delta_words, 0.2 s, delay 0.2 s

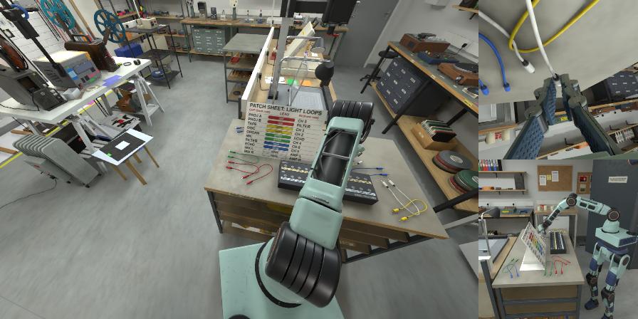R 671 667 620, 70 64 32, -41 0 91, 10. Base. Camera 1586, 0 76 65, 100 0 0

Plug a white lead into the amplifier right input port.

R left 1 up 82 near 2 tipaway 0 close 10 B500500500
